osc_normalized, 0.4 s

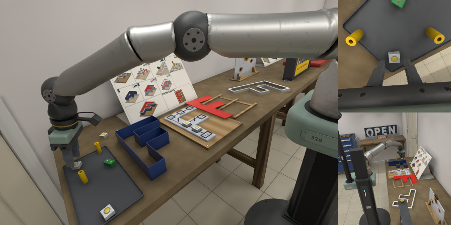R 629 -502 822, 18 -11 -98, 52 86 0, 38. Camera 608 34 1148, -51 -73 -44, -78 62 -12

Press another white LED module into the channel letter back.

[-0.008, -0.001, -0.101, 0.004, -0.013, -0.014, 0.31]
